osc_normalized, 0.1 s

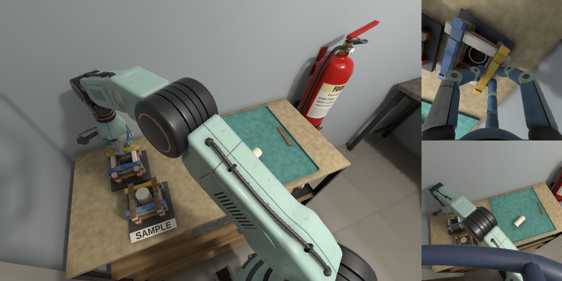R 545 332 982, -5 5 -100, 100 -2 -5, 21, tips 0 -22 147, 15 10 146, -13 9 146. Base. Head -22 51. Camera 43 182 1533, 59 -23 -77, -37 -93 0

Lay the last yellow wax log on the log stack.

[0.003, -0.001, 0.018, 0.000, 0.000, 0.000, 0.60, 0.000, 0.000, 0.000, 0.000, 0.000, 0.000, 0.000, 0.000, 0.000, 0.000, 0.000, 0.000, 0.000, 0.000]
